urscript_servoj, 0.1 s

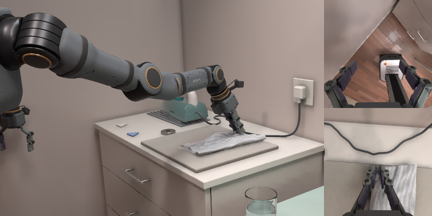R joints 52 30 32 8 -61 20, 669 -580 887, 37 -32 -87, -67 -74 -1, 11. L joints 23 0 85 0 -107 0, 532 216 833, 0 0 -100, 0 -100 0, 106. Torso joints 736. Camera -759 -712 1312, 94 26 -23, 25 -96 -7
servoj([0.9160, 0.5161, 0.5652, 0.1469, -1.0607, 0.3457]) # right
rq_move(228) # right
servoj([0.3969, -0.0008, 1.4769, -0.0020, -1.8725, -0.0003]) # left
rq_move(0) # left
set_torso([0.736])

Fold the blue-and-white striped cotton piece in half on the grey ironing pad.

servoj([0.9149, 0.5165, 0.5676, 0.1475, -1.0615, 0.3460]) # right
rq_move(208) # right
servoj([0.3965, -0.0008, 1.4780, -0.0019, -1.8729, -0.0003]) # left
